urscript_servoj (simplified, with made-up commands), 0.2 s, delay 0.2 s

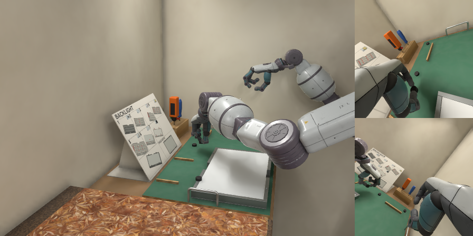R joints 15 35 27 124 48 -78 -2, 586 -482 273, 37 3 -93, 92 8 37, 6, tips 24 39 133, 26 77 136, 9 54 93. L joints 66 8 -62 71 46 -60 6, 781 -185 68, 1 0 -100, -68 73 -1, 6, tips 24 -39 133, 26 -76 135, 8 -54 85. Torso joints 554. Base. Camera 444 1195 599, 30 -91 -28, -95 -31 -1
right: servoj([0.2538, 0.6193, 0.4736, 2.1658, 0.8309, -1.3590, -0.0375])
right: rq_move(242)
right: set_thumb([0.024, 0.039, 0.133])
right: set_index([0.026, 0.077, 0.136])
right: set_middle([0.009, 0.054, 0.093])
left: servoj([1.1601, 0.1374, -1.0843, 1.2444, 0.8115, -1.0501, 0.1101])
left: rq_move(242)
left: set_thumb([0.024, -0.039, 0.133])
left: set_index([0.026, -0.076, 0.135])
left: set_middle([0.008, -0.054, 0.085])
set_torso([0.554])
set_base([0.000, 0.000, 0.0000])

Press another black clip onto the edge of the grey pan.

right: servoj([0.2545, 0.6205, 0.4730, 2.1648, 0.8299, -1.3596, -0.0371])
right: set_index([0.026, 0.076, 0.135])
right: set_middle([0.008, 0.054, 0.093])
left: servoj([1.1063, 0.2955, -1.0744, 1.4607, 0.9712, -1.0925, -0.0844])
left: rq_move(255)
left: set_thumb([0.025, -0.041, 0.132])
left: set_index([0.027, -0.074, 0.134])
set_base([0.000, 0.000, 0.0001])
